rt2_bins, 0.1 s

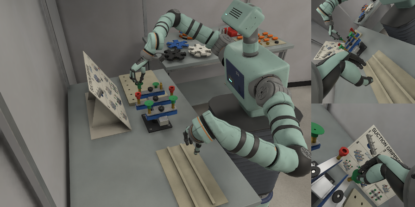R 574 -71 177, 0 0 -100, 98 20 0, 4, tips 13 31 105, 18 48 105, 3 48 105. L 441 356 139, 1 0 -100, -13 99 0, 36, tips 13 -15 104, 18 -64 105, 3 -63 105. Base. Camera 656 911 750, -13 -80 -58, -98 18 -3

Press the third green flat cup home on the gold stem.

0 129 128 129 128 128 128 231 128 128 128 128 128 128 128 128 128 128 128 128 128 128 128 141 128 128 128 128 128 128 128 128 128 128 128 128
